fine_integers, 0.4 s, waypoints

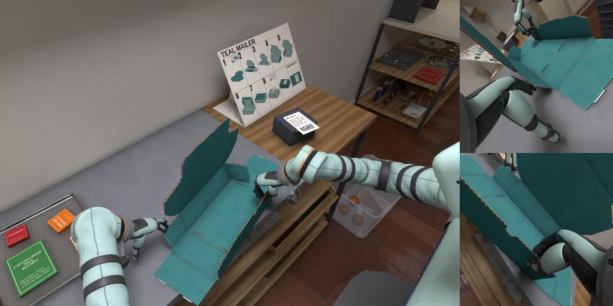R 476 -105 905, -2 -1 -100, 97 25 -2, 3, tips 13 32 103, 17 49 104, 3 47 104. L 593 203 885, 0 1 -100, -8 100 1, 81, tips 13 11 103, 18 -89 104, 3 -89 106. Base. Camera 170 331 1575, 52 -51 -68, -70 -72 0
47589,-10528,90484,-19191,-24758,259,332,1265,3200,10335,1683,4913,10354,281,4672,10421,59281,20266,88453,-1284,31372,132,8060,1295,1056,10302,1771,-8949,10405,344,-8941,10550,0,0,0

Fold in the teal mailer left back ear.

47474,-10544,90018,-19219,-24707,348,0,1405,5613,9206,1672,3912,9955,402,3373,9759,54482,18913,88457,-4021,31050,90,8060,1315,959,10326,1730,-8931,10411,346,-8960,10547,-20,-5,-3
